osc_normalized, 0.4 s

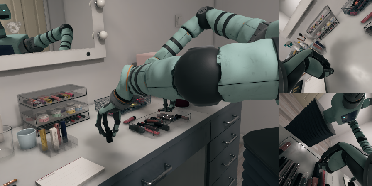R 360 -395 76, 10 24 -97, -44 88 17, 13, tips 11 25 104, 18 49 105, 3 51 106. L 578 -196 74, 3 0 -100, -87 50 -2, 9, tips 13 -27 104, 18 -47 105, 3 -52 105. Camera 506 477 365, -4 -97 -24, -100 5 -4

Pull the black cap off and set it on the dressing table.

[-0.058, -0.040, -0.094, -0.033, 0.178, 0.056, 1.00, 0.000, 0.000, 0.000, 0.000, 0.000, 0.000, 0.000, 0.000, 0.000, 0.006, -0.012, -0.130, 0.013, -0.005, -0.001, 1.00, 0.000, 0.000, 0.000, 0.000, 0.000, 0.000, 0.000, 0.000, 0.000]
